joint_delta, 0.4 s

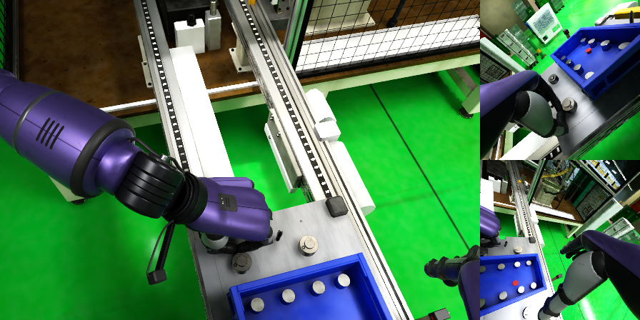R joints 6 117 9 133 87 -54 54, 597 -489 283, 0 0 -100, 100 0 0, 168, tips 26 -18 216, 37 182 218, 7 183 219, -22 184 213, -49 181 180. L joints 86 13 -93 103 54 -58 46, 654 -160 12, 0 0 -100, -61 79 0, 0, tips 29 -71 196, 32 -93 199, 12 -78 113, -17 -74 100, -38 -72 91. Torso joints 404. Camera 382 -254 864, 48 20 -85, 48 -88 7

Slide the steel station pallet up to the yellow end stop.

R501499499501499500501500r500500500 L509503503505512499496500t500497499i501505497m500500500r500500500l501500500 T501
